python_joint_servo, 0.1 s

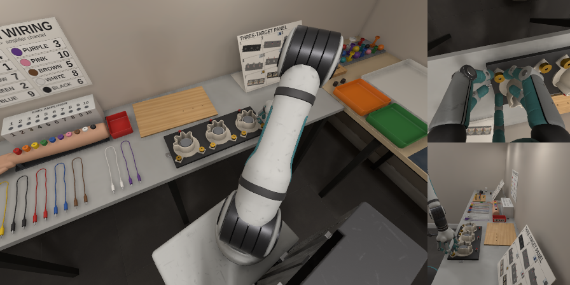R joints 61 41 98 21 40 -92, 391 -469 63, 23 7 -97, 94 26 24, 42, tips 0 -29 146, 27 -9 147, 17 24 147, -17 23 146, -28 -9 146. Torso joints 679. Base. Head -37 54. Camera 0 140 816, 47 -36 -81, -60 -80 0
arm.servo_j([1.059, 0.713, 1.712, 0.373, 0.693, -1.612])
arm.gripper.move(0.042)
arm.move_thumb(0.000, -0.029, 0.146)
arm.move_index(0.027, -0.009, 0.147)
arm.move_middle(0.017, 0.024, 0.147)
arm.move_ring(-0.017, 0.023, 0.146)
arm.move_little(-0.028, -0.009, 0.146)
torso.move(0.679)
base.move(0.000, 0.000, 0.000)
head.move(-0.643, 0.935)

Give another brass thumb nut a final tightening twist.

arm.servo_j([1.050, 0.685, 1.739, 0.373, 0.684, -1.570])
arm.gripper.move(0.036)
arm.move_thumb(0.000, -0.025, 0.146)
arm.move_index(0.022, -0.007, 0.147)
arm.move_middle(0.014, 0.020, 0.147)
arm.move_ring(-0.015, 0.019, 0.146)
arm.move_little(-0.024, -0.008, 0.146)
head.move(-0.640, 0.933)
